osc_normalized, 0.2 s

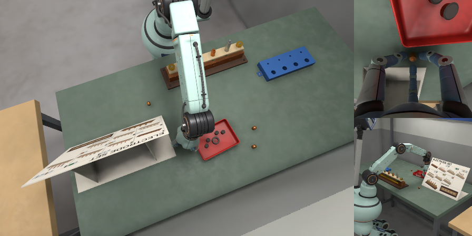R 592 -55 25, 2 -16 -99, 93 -35 7, 31, tips 0 -23 147, 20 12 146, -20 12 147. Base. Camera 716 -91 760, -30 4 -95, 19 98 -2

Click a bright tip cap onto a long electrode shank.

[0.002, 0.002, -0.035, 0.000, 0.000, 0.000, 0.56, 0.000, 0.000, 0.000, 0.000, 0.000, 0.000, 0.000, 0.000, 0.000, 0.000, 0.000, 0.000]
